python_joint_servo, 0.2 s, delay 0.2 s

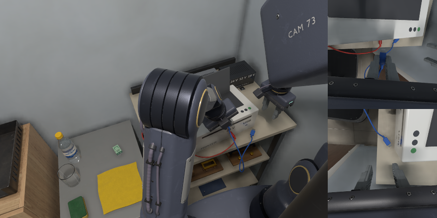R joints 23 12 16 116 -33 51 -89, 383 -303 147, 4 -4 -100, 98 21 3, 41. L joints -61 38 -26 111 37 28 13, 372 -120 159, 13 -46 -88, 5 -88 47, 12. Torso joints 505. Base. Camera -79 183 825, 67 -12 -74, -27 -96 -9
right.servo_j([0.400, 0.215, 0.284, 2.025, -0.576, 0.899, -1.553])
right.gripper.move(0.041)
left.servo_j([-1.065, 0.658, -0.460, 1.937, 0.639, 0.489, 0.221])
left.gripper.move(0.012)
torso.move(0.505)
base.move(0.000, 0.000, 0.000)

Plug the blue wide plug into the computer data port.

right.servo_j([0.366, 0.186, 0.290, 2.179, -0.748, 0.750, -1.568])
right.gripper.move(0.034)
left.gripper.move(0.000)
